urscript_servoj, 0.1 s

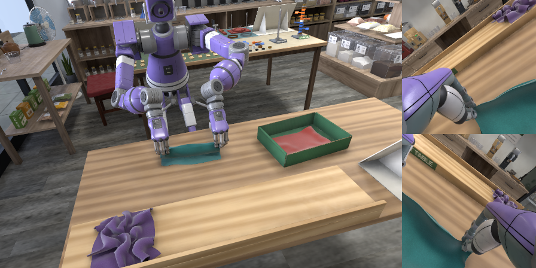R joints 77 14 -35 82 16 -81 31, 661 -96 61, 4 0 -100, 100 1 4, 0, tips 15 38 126, 21 50 126, 4 49 126, -13 47 122. L joints 111 28 -94 75 51 -56 60, 685 110 61, 4 0 -100, -100 1 -4, 0, tips 15 -35 125, 20 -48 125, 4 -50 127, -13 -46 122. Torso joints 385. Base. Camera 1446 -86 658, -81 14 -57, 22 97 -7
servoj([1.3382, 0.2434, -0.6102, 1.4346, 0.2781, -1.4087, 0.5461]) # right
rq_move(255) # right
set_thumb([0.015, 0.038, 0.126]) # right
set_index([0.021, 0.050, 0.126]) # right
set_middle([0.004, 0.049, 0.126]) # right
set_ring([-0.013, 0.047, 0.122]) # right
servoj([1.9433, 0.4932, -1.6404, 1.3057, 0.8952, -0.9773, 1.0414]) # left
rq_move(255) # left
set_thumb([0.015, -0.035, 0.125]) # left
set_index([0.020, -0.048, 0.125]) # left
set_middle([0.004, -0.050, 0.127]) # left
set_ring([-0.013, -0.046, 0.122]) # left
set_torso([0.385])
set_base([0.000, 0.000, 0.0000])

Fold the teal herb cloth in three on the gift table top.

servoj([1.3084, 0.2648, -0.6059, 1.5284, 0.2655, -1.4359, 0.5710]) # right
set_thumb([0.017, 0.056, 0.119]) # right
set_index([0.020, 0.043, 0.123]) # right
set_middle([0.005, 0.043, 0.123]) # right
servoj([1.9628, 0.5382, -1.6565, 1.4078, 0.8414, -0.9951, 1.1154]) # left
set_thumb([0.016, -0.053, 0.119]) # left
set_index([0.020, -0.041, 0.122]) # left
set_middle([0.005, -0.044, 0.123]) # left
